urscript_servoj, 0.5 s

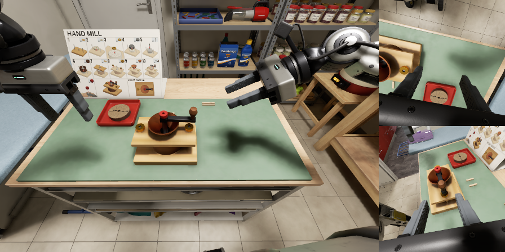R joints 74 76 -72 120 -53 50 -49, 399 -157 246, 18 82 -54, 98 -22 0, 50. L joints 94 55 -76 115 -81 105 -127, 387 222 244, 0 0 -100, 15 99 0, 70. Torso joints 477. Base. Head -8 49. Camera 117 -11 477, 65 -9 -76, -14 -99 0
servoj([1.2855, 1.3326, -1.2539, 2.0857, -0.9202, 0.8663, -0.8516]) # right
rq_move(139) # right
servoj([1.6326, 0.9639, -1.3228, 2.0040, -1.4097, 1.8272, -2.2249]) # left
rq_move(93) # left
set_torso([0.477])
set_base([0.000, 0.000, 0.0000])
set_head([-0.1388, 0.8574])

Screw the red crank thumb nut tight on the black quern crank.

halt
